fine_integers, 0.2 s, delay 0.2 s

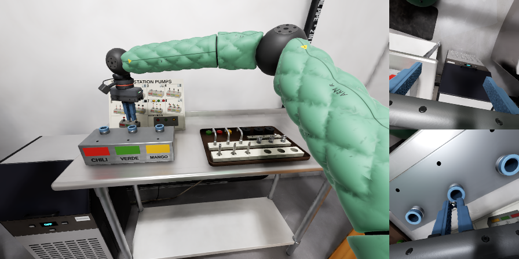R 754 194 1097, 0 0 -100, 31 95 0, 12. L 485 515 1200, 0 0 -100, 0 100 0, 110. Base. Head -6 27. Camera 151 -3 1343, 88 -10 -46, -10 -99 1
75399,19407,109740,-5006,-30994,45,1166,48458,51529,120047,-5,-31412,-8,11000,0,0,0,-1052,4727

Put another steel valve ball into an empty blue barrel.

75347,19949,107125,-5003,-31023,2,0,48476,51489,120058,-7,-31414,-9,11000,-5,20,2,-1023,4720
